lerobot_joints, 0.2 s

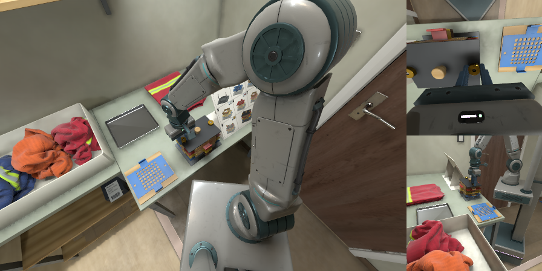R joints -20 18 31 126 -15 39 -165, 325 279 136, 0 0 -100, -71 71 0, 25. Torso joints 505. Base. Head 6 57. Camera -7 157 703, 54 5 -84, 10 -100 0
{"j1.pos": -19.5, "j2.pos": 17.7, "j3.pos": 30.7, "j4.pos": 126.3, "j5.pos": -14.6, "j6.pos": 39.1, "j7.pos": -164.8, "grip.pos": 23, "t1.pos": 505.1, "forward.pos": 0.0, "left.pos": 0.0, "turn_left.pos": 0.0, "pan.pos": 5.7, "tilt.pos": 57.3}

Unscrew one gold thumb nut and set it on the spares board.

{"j1.pos": -18.0, "j2.pos": 17.4, "j3.pos": 32.4, "j4.pos": 126.4, "j5.pos": -15.0, "j6.pos": 39.6, "j7.pos": -170.7, "grip.pos": 0, "t1.pos": 505.3, "forward.pos": 0.0, "left.pos": 0.0, "turn_left.pos": 0.0, "pan.pos": 5.6, "tilt.pos": 57.3}
